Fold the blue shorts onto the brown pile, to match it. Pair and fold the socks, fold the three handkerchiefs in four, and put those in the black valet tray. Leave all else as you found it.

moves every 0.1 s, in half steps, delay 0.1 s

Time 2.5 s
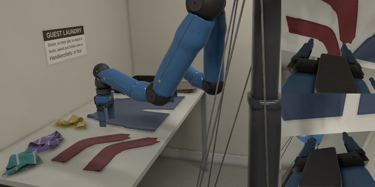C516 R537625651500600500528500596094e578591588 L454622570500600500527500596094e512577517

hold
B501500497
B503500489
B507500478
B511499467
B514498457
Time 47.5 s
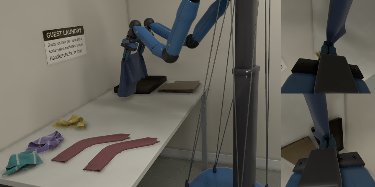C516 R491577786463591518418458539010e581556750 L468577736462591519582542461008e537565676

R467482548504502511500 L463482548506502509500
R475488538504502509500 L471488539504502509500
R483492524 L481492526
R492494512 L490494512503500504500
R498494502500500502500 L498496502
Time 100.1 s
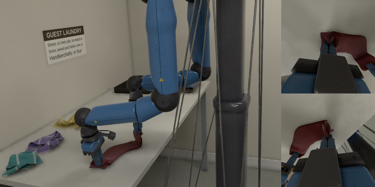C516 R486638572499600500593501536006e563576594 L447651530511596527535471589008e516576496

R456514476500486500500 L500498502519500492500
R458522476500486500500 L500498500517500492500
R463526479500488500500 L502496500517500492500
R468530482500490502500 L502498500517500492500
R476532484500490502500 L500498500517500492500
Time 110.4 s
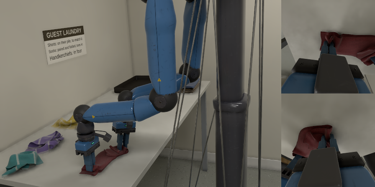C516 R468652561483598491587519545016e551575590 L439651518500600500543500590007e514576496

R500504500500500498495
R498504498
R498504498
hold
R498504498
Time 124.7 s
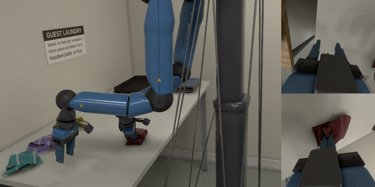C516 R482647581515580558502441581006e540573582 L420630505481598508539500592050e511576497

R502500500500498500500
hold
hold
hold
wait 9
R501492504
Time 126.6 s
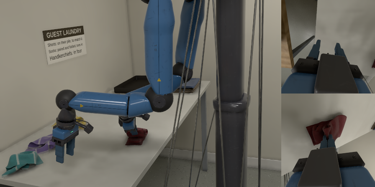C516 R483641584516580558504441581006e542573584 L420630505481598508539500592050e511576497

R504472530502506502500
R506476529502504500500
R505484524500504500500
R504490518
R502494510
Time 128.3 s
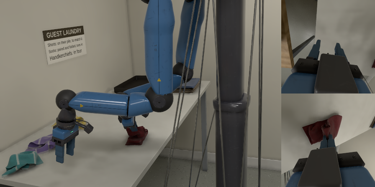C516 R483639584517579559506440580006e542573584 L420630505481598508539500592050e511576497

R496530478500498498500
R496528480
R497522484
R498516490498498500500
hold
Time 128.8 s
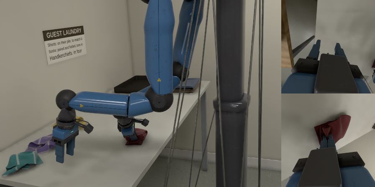C516 R482647578517579559504440580006e537572580 L420630505481598508539500592050e511576497

hold
hold
R500500500500500500510 L496494503
R500500500500500500522 L493488506500500502503
R500498500 L488482511
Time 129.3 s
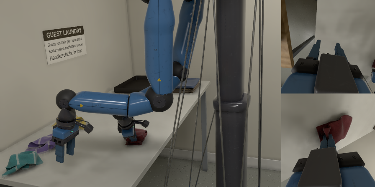C516 R482648578516580558504441580006e537572580 L420629505481598508539500592050e510576497

R500494500 L482478514500500502497
R500492500 L479474515501500504500
R500490500 L479472517503500504494
R497482496495502503500 L479472517503500504500
R496474491489504506503 L477472517501500504500
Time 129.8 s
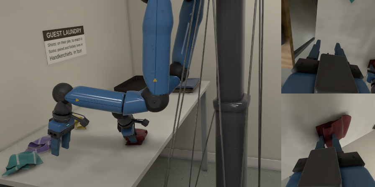C516 R482646578516580558504441580028e538572581 L415623509478597509539500592047e507575497

R494464489484508510500 L477474517501500504500
R494458491480514514511 L479476519
R495458497481520518500 L477474519503500504500
R499460504486524521507 L477476519503500504496
R499464506488528523500 L477476517501500504500
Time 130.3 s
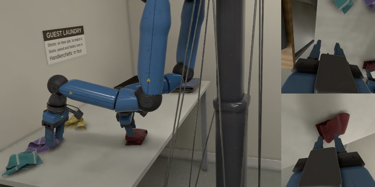C516 R480636576512589544519455587039e544574585 L408616514475596511539500592047e501575498

R499468506488528523508 L477478517501500504495
R502472508488528521500 L475480519503500504505
R502474510488528521508 L475480519503500504500
R500476510488526523500 L475480519501500504500
R502476510488526523507 L475480519501500504500
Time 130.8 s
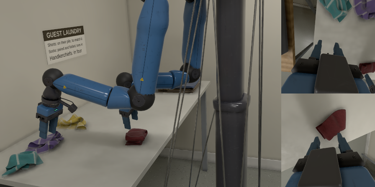C516 R480628578503595531547471583061e553575590 L402611519472595512539500592042e495574500

R504478509488528523500 L475484519501500504500
R502482510488528521504 L475484519501500504503
R502482508489530517500 L475484519
R502482508488534513503 L473484520502500502494
R502484508489534508500 L474486522
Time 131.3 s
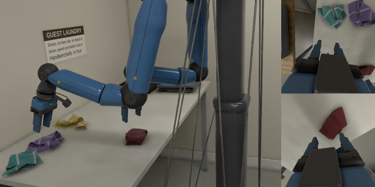C516 R481622580489597520574494567073e562576594 L395606524469594512539501592045e488572502

R502484508489534508503 L474486522
R502484508489534508500 L473486520
R502486508489534508504 L473486520500500500496
R502486508488534511500 L474486522
R504486507488534511503 L474488522
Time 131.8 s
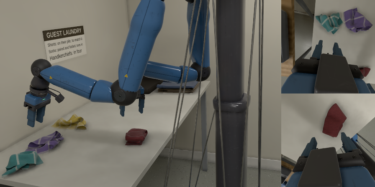C516 R481617583486598514592507539083e565575594 L387602530469594513539500592037e480570505

R504486507489534508500 L472488522
R502488508489534508503 L472488522
R502490508489534508500 L472490522
R503490505489534508503 L472490522500500500503
R503492505489532508500 L472492522
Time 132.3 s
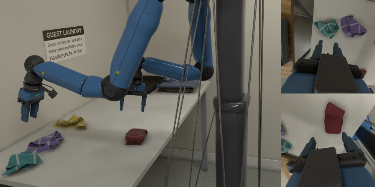C516 R482614585481598508598518506089e569575595 L379599536469594513539500592037e472566508

R503494505489530508500 L476492521
R503496505491522506500 L481494516
R501498504495514505500 L488496511500498502503
R500498502498508502500 L495498505500500500496
L498498500500500500500
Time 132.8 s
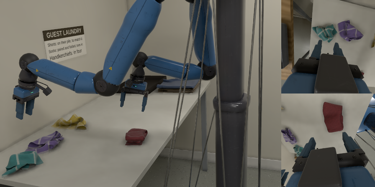C516 R482612586477597505595524480092e573575595 L373598541468594513538500592041e466562511

hold
L500500500500500500505
L500498500500500500514
hold
hold
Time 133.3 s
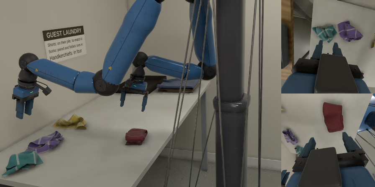C516 R482612586477597505595524479092e573575595 L373597541468594513538500592036e465562511

hold
R500504500 L502504500500500500488
R500514500e500514500 L502514500e500516500
R500530500e500532500 L500530500e500532500
R500542500e502542500 L500542500e500542500
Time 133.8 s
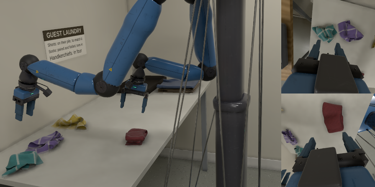C516 R482615586477597505595524479092e573576595 L373600541468594513538500592042e465563511

R500550500e502542502 L498550500e502542500
R500550500e502540502 L500550500e502542500
R500542500e502540500 L500542500e500540500
R502540500e500540500 L500538500e500540500
R502540500e500540500 L500538500e500540500
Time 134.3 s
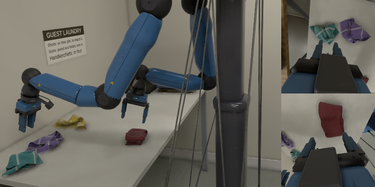C516 R482628586477597505595524479092e573587595 L373613541469594513538500592036e466574511

R500538500e500540500 L502538500e500540500
R500536500e500540500 L500538500e500540500
R500532500e500540500 L500534500e498540500
R500524500e498538500 L500522500e498536500
L500508500
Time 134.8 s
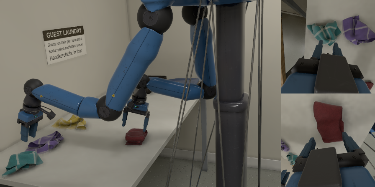C516 R482638586477597505595524479092e573598595 L373623541468594513538500592036e466586511

hold
hold
hold
hold
L502504502498506498503
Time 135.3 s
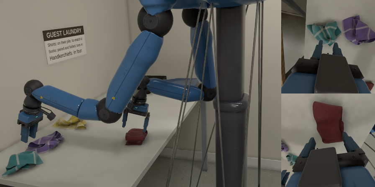C516 R482639586477597505595524479092e572601595 L373623541468594513538500592036e465588511

R500500500500500498500 L506508501496514499500
R502500498499500496500 L509510502493522497500
R502500498499500496500 L511514502491528496496
R500502500499500496500 L511516502491532496500
R500504500499500494500 L511518502489534496491
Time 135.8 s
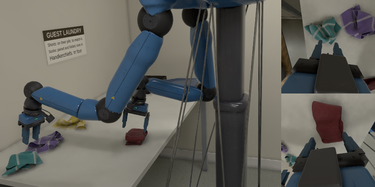C516 R482639586479598505595521479092e571601595 L375626542473596513555504583039e465588511

R502504500499500494500 L511520502489536494500
R502504500499500494500 L511520504489536494500
R500504500499500494500 L509520504489536496500
R500504500499500494500 L507520503489536496497
R502506500499502494500 L507520503489534494507
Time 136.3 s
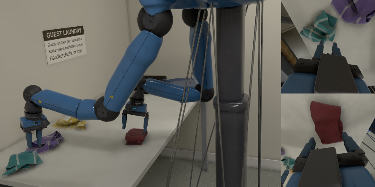C516 R482640586484599504596516479092e569601594 L377631543481598511578508562030e463586512

R502506498499502494500 L507520503489534494500
R502506498499500494500 L505522503489536496500
R502506500499500494500 L503522504489536496500
R500508500499500494500 L503520505491536496500
R500508498499500494500 L503520505494536493503
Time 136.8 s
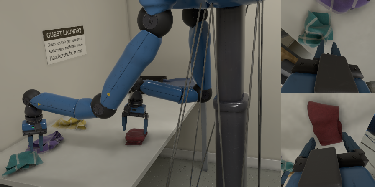C516 R483642586490600503597510478092e566602594 L378638544489599505596509527027e461584515

R502508498499500494500 L503524504494536493500
R502510500496500493500 L501524504495536495494
R502512500496500493500 L503524504494536493500
R502512500499500494500 L501522504494536493500
R500514500499500494500 L500524502497532495504
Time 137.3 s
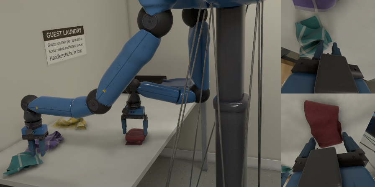C516 R483645585497600501597503478092e563602594 L379645545497600502600503491030e456580517

R500518500499500494500 L500526502497526496500
R502522500 L500524500498514498500
R500524498 L500522500
R502522498 L502518500
R500516500 L502512500
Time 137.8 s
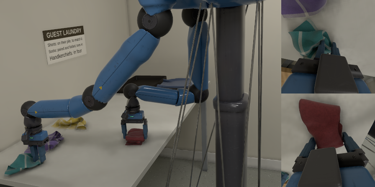C516 R483651585500600500597500478092e562602593 L379652545500600500597500476024e453577518

L500506500
R500502500
hold
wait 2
L500504500
R500500500 L500506500
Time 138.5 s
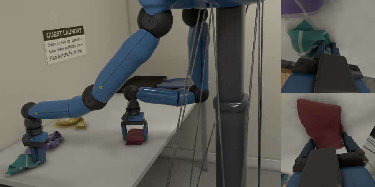C516 R483652585500600500597500478092e562602593 L379653545500600500597500476024e453577519

R500502500 L500506500
L502508498
R500502500
R500502500500500500491 L502508500500500498497
hold
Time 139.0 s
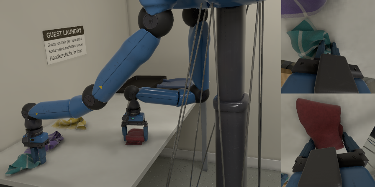C516 R483653585500600500597500478092e562602593 L379653545499600500597501476024e452576519

R498500500
hold
R498500500500500500490 L502506498500500498497
R500502500
L502508500
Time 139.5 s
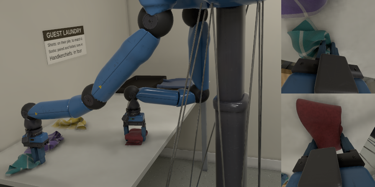C516 R483653585500600500597500478073e562602593 L379653545500600500597500476019e452576519

R500502500
R498504500
L502506498
hold
L502508500
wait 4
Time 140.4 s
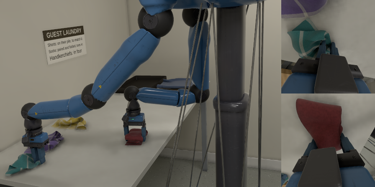C516 R483653585500600500597500478073e562602593 L379653545500600500597500476019e452576519

hold
hold
hold
hold
hold
hold
hold
R500504500
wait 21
R500502500
hold
R498504500
hold
hold
hold
R500502500
hold
L502510498
R500504500500500500490 L502508498500500500497
hold
L500508500
hold
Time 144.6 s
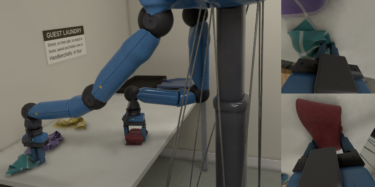C516 R483653585499600500597501478073e562602594 L379653545499600500597501476019e452576519

R498502500500500500497
hold
R498504500500500500490 L500508498500500498496
hold
hold
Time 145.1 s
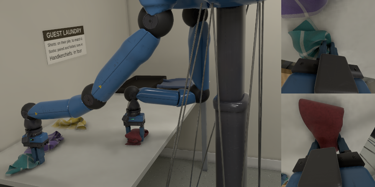C516 R483653585499600500597501478051e562602593 L378653545499600500597501476014e452576519

L500508500
R498502500500500500490 L500508500500500498496
hold
R500504500 L500508500
hold
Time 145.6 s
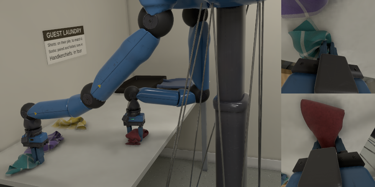C516 R483653585499600500597501478042e562602593 L378653545500600500597500476012e451575519

R498504500500500498490 L500508500500500500497
L500506500500500500497
R500504500500500500497 L500506500
L500508500
R500504500500500500490 L500508500500500498497
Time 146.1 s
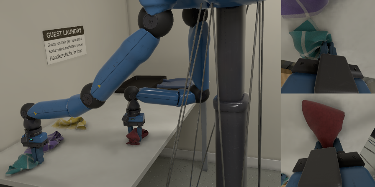C516 R483653585499600500597501478032e562602593 L378653546500600500597501476009e451575519

hold
R498504500500500498496 L500508498500500500503
hold
R498500500500500500500 L498502500
hold
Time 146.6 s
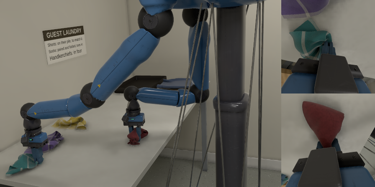C516 R483653585500600500597500478023e562602593 L378653546499600500597501476005e451575519

hold
R500502500
L502502500
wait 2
L500502500500500500495
hold
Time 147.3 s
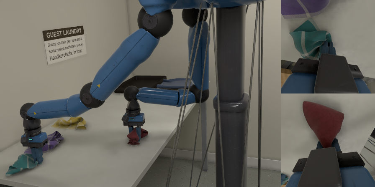C516 R483653585500600500597500478023e562602593 L378653546499600500597501476005e451575519

L500504500
L500506500
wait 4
L502506500
hold
hold
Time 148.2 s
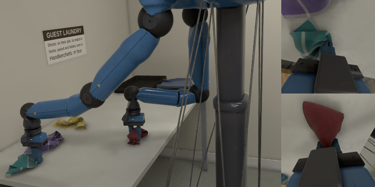C516 R483653585500600500597500478023e562602593 L377653546499600500597501476003e451575519

R500496500500500500496 L502500500
R500490500500500502500 L502490500500500502500
R498484500 L500474500503500504500
R500476502500500502500 L502458500503500505500
R501470504503498504500 L504448497504500507500
R501468506503494504500 L505442497504500509500
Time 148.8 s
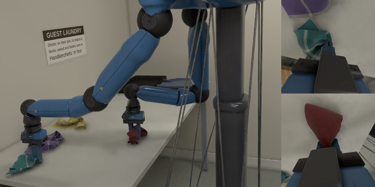C516 R483650585499600500597501478022e563602594 L378649546497600501597503476002e454579518

R498466511503486504500 L505434497505500513500
R497464515503478504500 L505430495508500517500
R496462521503474505500 L507424493508500519500
R495462527505474505500 L506420491508500519500
R494464532505474503500 L508418490508500519500
